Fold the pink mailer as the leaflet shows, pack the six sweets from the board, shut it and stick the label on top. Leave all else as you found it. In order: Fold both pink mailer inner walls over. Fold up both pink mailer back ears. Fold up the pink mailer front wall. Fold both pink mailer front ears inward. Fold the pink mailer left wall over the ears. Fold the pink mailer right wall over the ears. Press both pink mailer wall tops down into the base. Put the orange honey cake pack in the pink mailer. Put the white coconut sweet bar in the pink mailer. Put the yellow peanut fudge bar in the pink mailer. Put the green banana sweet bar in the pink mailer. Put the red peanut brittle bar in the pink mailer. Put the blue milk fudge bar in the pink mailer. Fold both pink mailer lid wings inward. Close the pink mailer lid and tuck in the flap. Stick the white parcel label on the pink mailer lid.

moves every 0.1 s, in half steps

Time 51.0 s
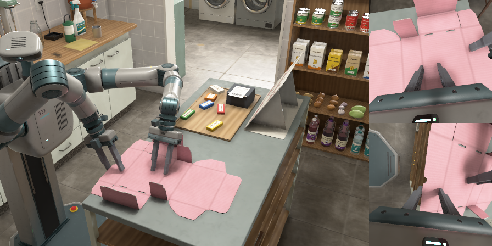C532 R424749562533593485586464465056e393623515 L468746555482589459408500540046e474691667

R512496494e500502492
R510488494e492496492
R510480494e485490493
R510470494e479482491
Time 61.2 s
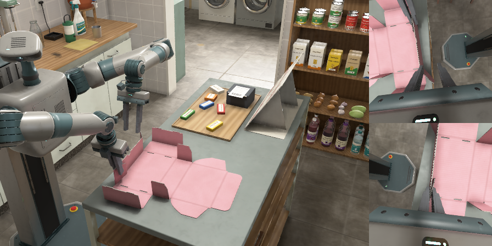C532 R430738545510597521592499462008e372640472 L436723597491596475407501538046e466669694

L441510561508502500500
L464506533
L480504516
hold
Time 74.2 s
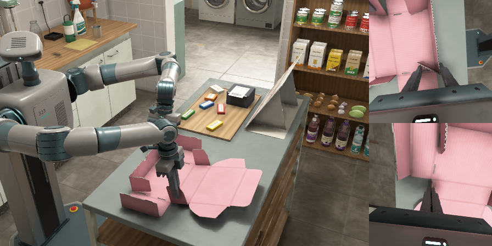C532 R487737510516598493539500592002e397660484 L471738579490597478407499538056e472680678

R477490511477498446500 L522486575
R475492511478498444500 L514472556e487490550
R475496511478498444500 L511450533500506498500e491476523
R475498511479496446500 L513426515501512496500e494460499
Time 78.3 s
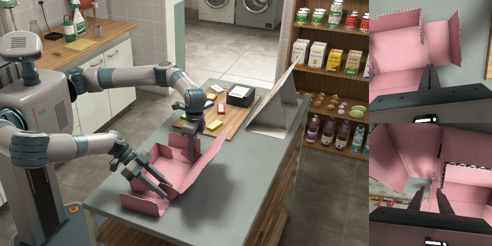C532 R479736514573561471537500593040e385657472 L501736570494600502538500592002e473680647

R494498501
R487498503500500502500
R473498510
R457498517
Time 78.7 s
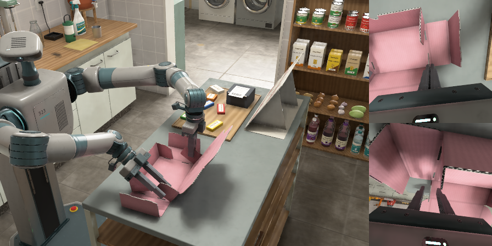C532 R477736514573562471537500593040e385657472 L501736570494600502538500592002e473680647

R444502522498498498500
R435506524495498493500
R439510523495498487500
R452516520492500482500
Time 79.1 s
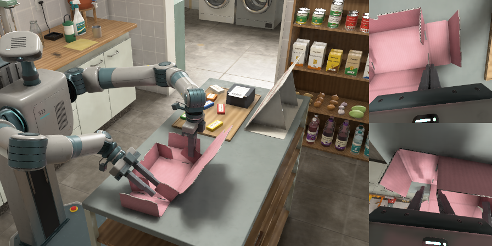C532 R468737518576558470536500593040e384658471 L501736570494600502538500592002e473680647

R470516516492500480500
R483514511494500482500
R495514505 L498500502497500493500
R505518497 L495500503495500487500
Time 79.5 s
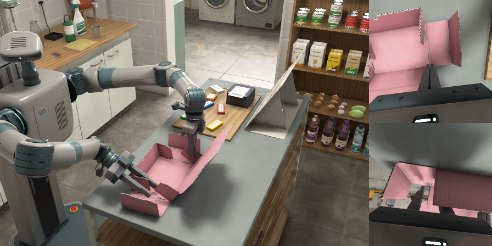C532 R465740519580551469536500593040e387664471 L501736570495600502538500593002e473680647

R512520492498500498500 L493502505491500475500
R518516492 L488504508487500466500
R525508491e505504503 L486506509483500459500
R527500490 L481508510482500453500
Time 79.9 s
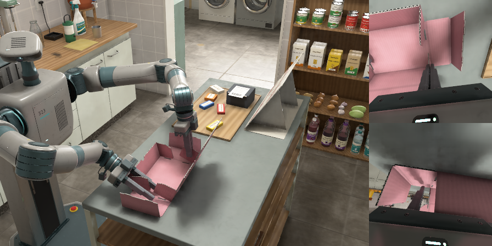C532 R468743518581550468536500593040e388666471 L500737570513599495538500593002e474679655

R527498490 L480510508482500453500
R525496491 L480512506482500455500
R518498494 L483512504485502460500
L485510503486502464500
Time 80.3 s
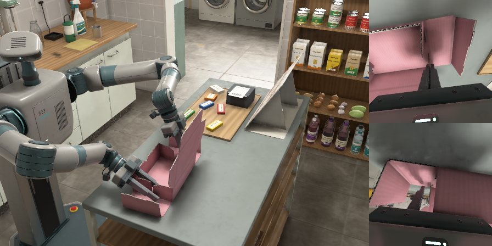C532 R472742516581550469536500593040e388666471 L497739571537592485537500593002e474681666

R504498499 L487508501491502475500
L492506500495502485500
L494502501
hold
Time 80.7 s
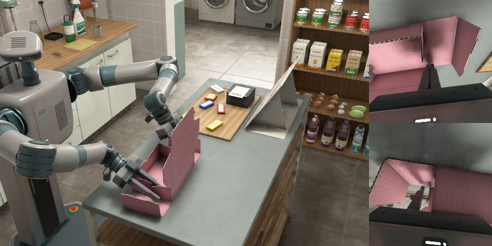C532 R473742516581550469536500593040e388666471 L496739572546587482538500593002e474682668

hold
hold
R498498500500500500460
hold
hold
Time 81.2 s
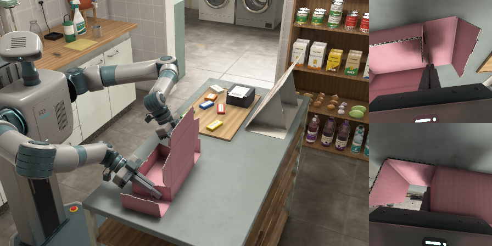C532 R472742516581550469536500593002e388666471 L496739572546587482538500593002e474682669

hold
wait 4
L498500500502500502538
hold
hold
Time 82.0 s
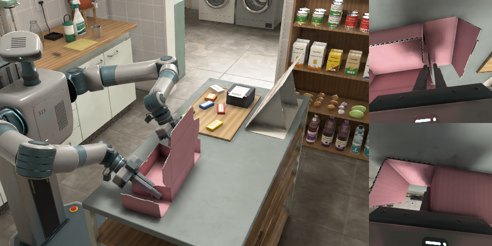C532 R473742516581550469536500593002e388666471 L496740572545587482538500593035e474682668

hold
R498498502 L488494506502498502500
L467490511503496507500
L442486520505496515500
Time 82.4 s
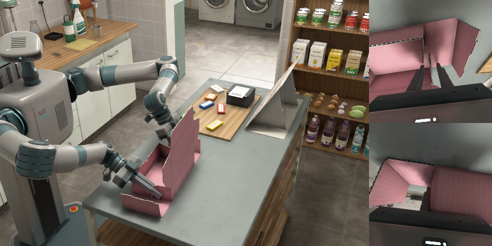C532 R473742516581550469536500593002e388666471 L495739572544588483537499593040e474682668

L422484529509496525500
L425482540512498529500
L442482548512498529500
L467482546511500525500
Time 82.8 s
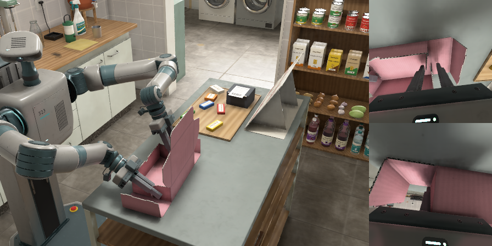C532 R472742516581550469536500593002e388666471 L484737577532594488536500593040e473679670

L485482538508500520500
L496476526505500515500
L503462515501500513500
L511448517492502519500
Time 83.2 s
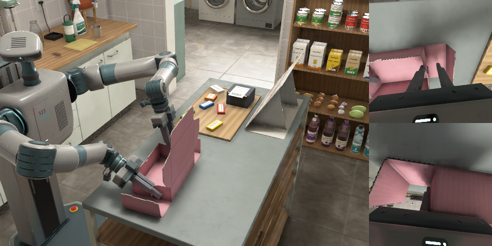C532 R473742516581550469536500593002e388666471 L482734582523597491536500593040e472677673

L523434524475504529500
L536432541457506544500
L547436556440510556500e474556632
L549446562436510557500e469564628
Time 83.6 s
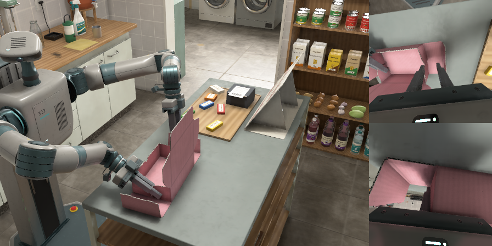C532 R472742516581550469536500593002e388666471 L487724587503596474536524590040e470680686

L545456555440508548500e471562602
L532468540458504533500
L516480520476502517500
hold
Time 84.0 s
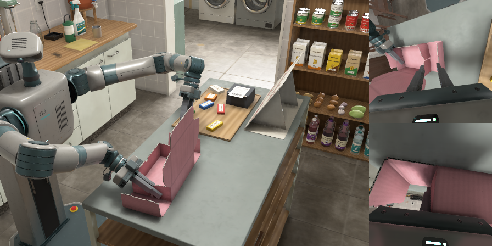C532 R473742516581550469536500593002e387666471 L493719594482585450531553579040e466688699

hold
hold
L498500502500500500500
hold
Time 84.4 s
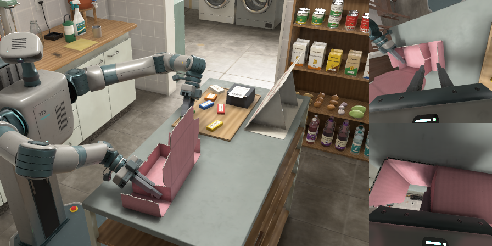C532 R473742516581550469536500593002e388666471 L494718595480583448530556577040e466689700

hold
L495496497488500506540
R498496500 L495496495477500509540
R498496500502500498500 L495514495477500509540
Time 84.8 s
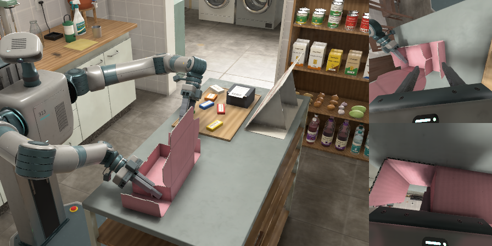C532 R473742516581550469536500593002e388666471 L493718594478579443528561574080e466690701

R498494500504500499500 L497534497484498507540
R498492500507500497500 L495558495493500503540
R497490497507500495500 L492570488
R497490497507500495500 L488570479
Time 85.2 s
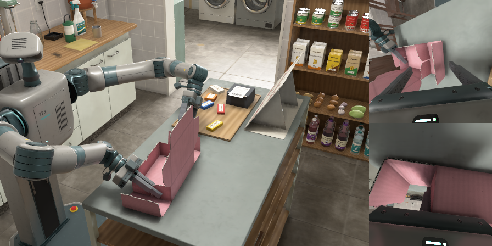C532 R473742516581550470536497593002e386666470 L493727594476576439527565571125e464697704

L484564472
L480548461
R498496502502500498500 L478530454e510512476
L478516450e513504468
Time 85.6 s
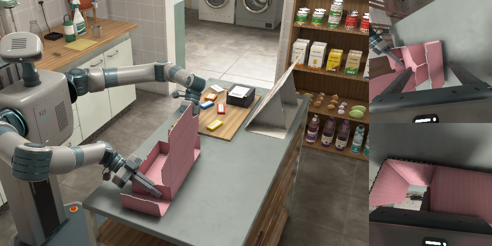C532 R473741516582550471536495593002e385666469 L490735588476576439527565571125e465701702

L480504452
L484492462
R498498500500500500500 L488480471
R498502500498500502500 L490470481496500501500
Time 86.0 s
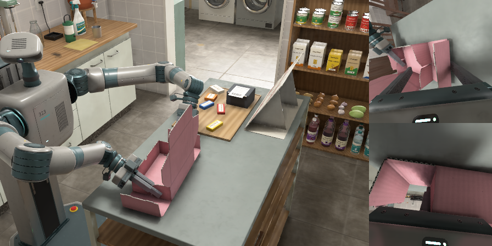C532 R472741516582550471536495593002e385667469 L488734582476576439527565571125e467700698

R498504500495500503500 L489462487491500502500
R500506502493500503500 L485458486487500505500
R499506504491502502500 L482454481482500506500
R499504504491502502500 L479458475482500508500
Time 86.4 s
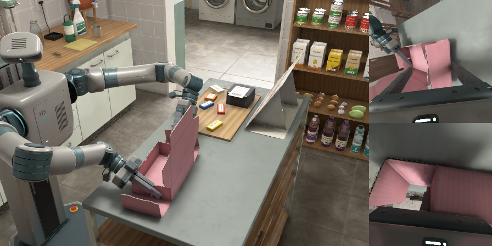C532 R472742516582550471535497594003e386667470 L487728580475572435526570567125e467700698

L480466471480500508500
L482476471480500508500
L483486476482498506500
L487492483487498505500
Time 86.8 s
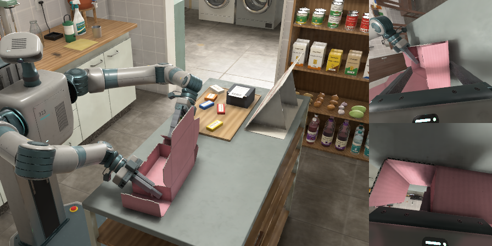C532 R473742516581550469536500593002e387666471 L484725576473564428523577560125e467702698

hold
hold
hold
L497498497
hold
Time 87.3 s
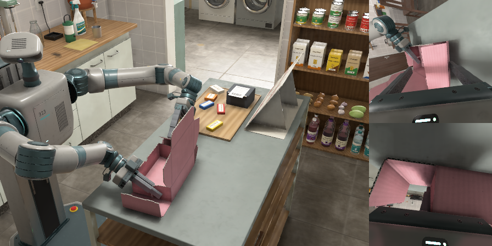C532 R473742516581550469536500593002e387666471 L484725575472562427522578558125e466703699

L497498497498500500460
L496504499498500500460
L496510499498500500460
L498512500500500500465
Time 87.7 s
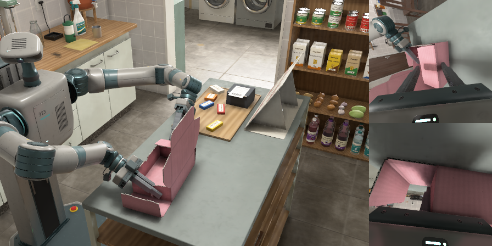C532 R473742516581550469536499593002e387666471 L484725575472562426522579558071e466704699

L498514500502500500500
L497512495515500495500
L495512495529500490500e520454457
L494512490547500482500
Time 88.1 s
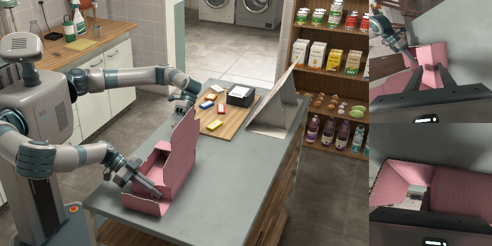C532 R473742516581550469536500593002e388666471 L484728575473566430523575562050e467702697

L494514490559500476500
L498516491566500470500
L499516494568498464500
L506520493565496459500
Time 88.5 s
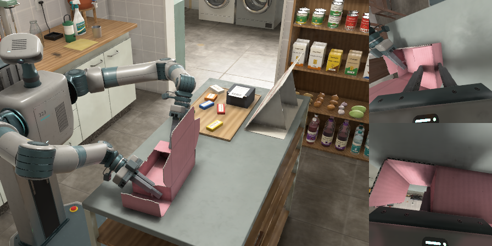C532 R473742516581550469536500593002e387666471 L483731573484588456532547582050e471689683

L510522492558494454500
L519524490548494449500
L525522487537492445500
L534522487523492444500
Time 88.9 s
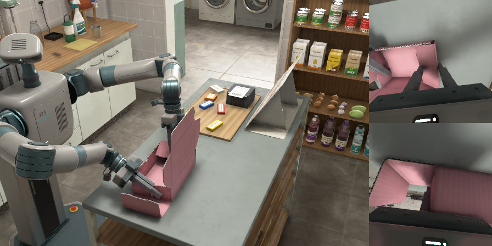C532 R473742516581550468537500593002e387666471 L486734572508598483537513592050e473678668

L538522486509492443500
L543524489495494439500
L545524492485496437500
L544520496478500434500
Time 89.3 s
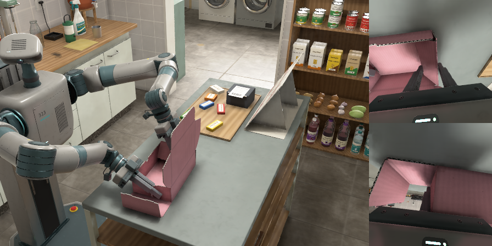C532 R473742516581550468537500593002e388666472 L492738570540591485535500594050e473677665

L540516497477500437500
L527510498482500453500e505528515
L515504497e503516505
Le502504502
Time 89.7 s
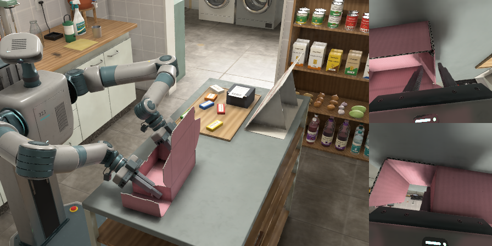C532 R473742516581550468537500593002e388666472 L497740569563574477535500594050e473681667

hold
hold
hold
L503500505499500496460
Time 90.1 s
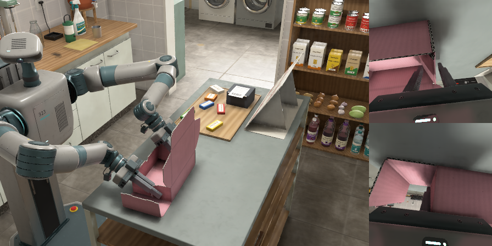C532 R473742516581550468537500593002e388666472 L497741569564573476535500594050e473681667

L506502508497500493460
L509502512496500489472
L506502510495500487500
L506504508495498485500
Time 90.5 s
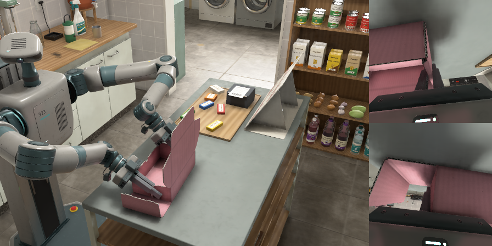C532 R473742516581550468536500593002e388666471 L498741570566571474536501593012e473682670

L507508506496498483500
L505508505497498487497
hold
hold
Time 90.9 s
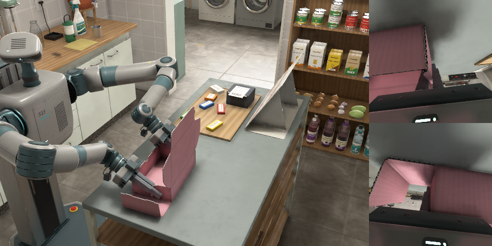C532 R473742516581550468537500593002e388666472 L498741571571564471537501593010e473684671

hold
hold
hold
hold
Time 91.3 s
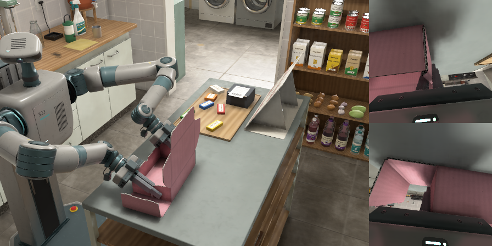C532 R473742516581550468537500593002e388666472 L498741571571564471537501593009e473684671

hold
hold
hold
R498500500500498500537
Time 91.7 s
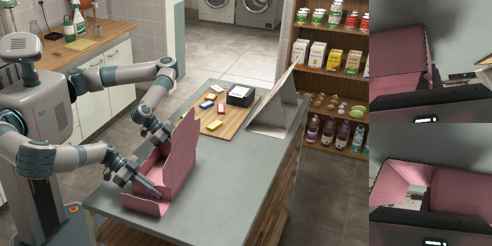C532 R473742516581550468537500593002e388666472 L498741571571564471537501593009e473684671

hold
hold
R500498502
R500494502
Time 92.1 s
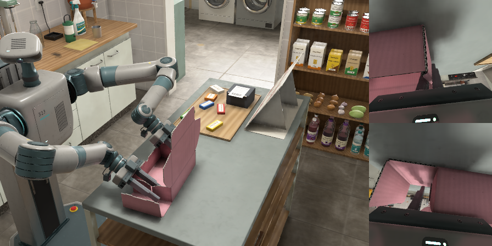C532 R472743516581550469536500593039e388666471 L499741571571564472536500593009e473684671

R495482503
R491464504500500502500
R482444506504498509500
R476428507512496519500
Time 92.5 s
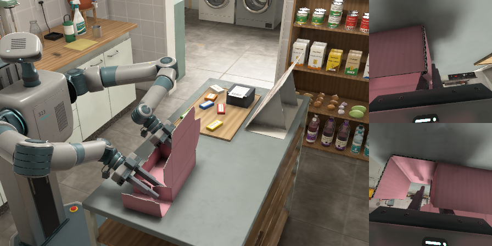C532 R471739517580551469536500593039e386663471 L499741571572564472536500593009e473684670

R470422506521494533500
R466422507531490544500
R466432505539488554500e409436469
R469442503546486558500e423486458
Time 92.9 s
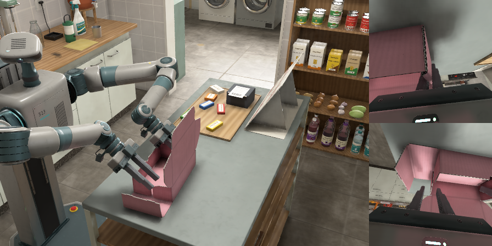C532 R467727517569570480533495594039e373650468 L499741571572564472536500593009e473684670

R470452495552484561500e446542447
R468460478564480562500e458600431
R463466457577478560500e468622433
R461476438583478552500
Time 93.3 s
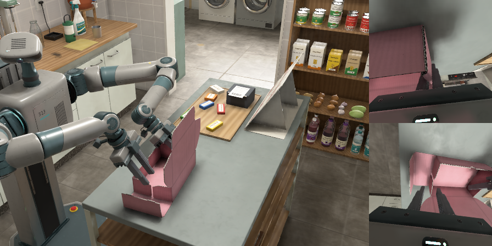C532 R462721514542590509530476593039e365659459 L499741571572564472536500593009e473684670

R463482426579480540500
R472488432566486527500
R480492444549490517500
R487496466530496511500
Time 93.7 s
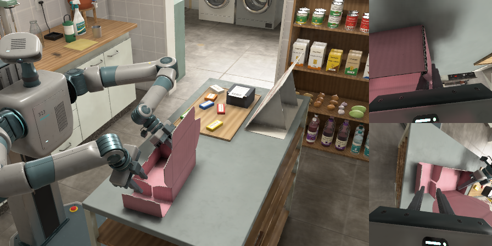C532 R458718503523585547529448581039e361673452 L499741571572564472536500593009e473684670

R491498484515498505500
hold
hold
hold
hold
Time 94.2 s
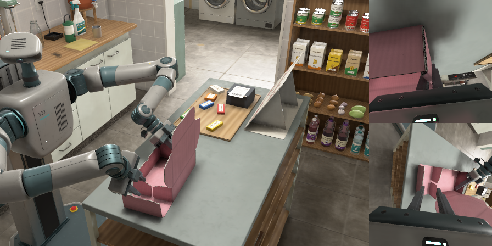C532 R457718500520582553529443577039e360676452 L499741571572564472536500593009e473684670

hold
R502500502
R503500505
hold
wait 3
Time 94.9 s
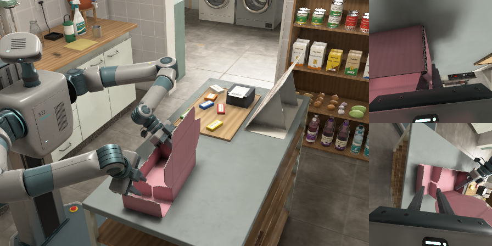C532 R457718500520583553529444577039e361676452 L499741571572564472536500593009e473684670

R501496504512502494540 L500504502
R503498507523502491540 L500504502500498502500
R503514505523504491540 L500502502498498502500
R501536504516502493540 L500500502495498503500
